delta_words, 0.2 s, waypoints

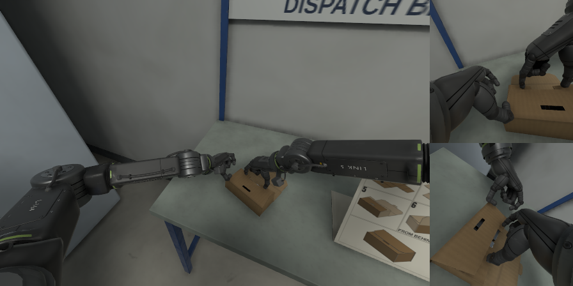R 142 475 368, 0 100 -1, -68 1 73, 46, tips 12 1 104, 12 81 105, 5 37 62, -8 34 55, -18 33 50. L 67 479 410, 57 82 -3, -34 20 -92, 25, tips 14 -14 90, 13 -66 91, 5 -37 62, -8 -34 55, -17 -33 50. Base. Camera 535, 0 64 77, 100 0 0

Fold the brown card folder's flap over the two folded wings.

R right 11 up 10 away 7 tipaway 0 close 10t501507490i500488487m500500500r500500500l500500500 L left 1 down 3 away 1 tipaway 0 close 1t496499500i500499500m500500501r500500499l500500500 B500500500
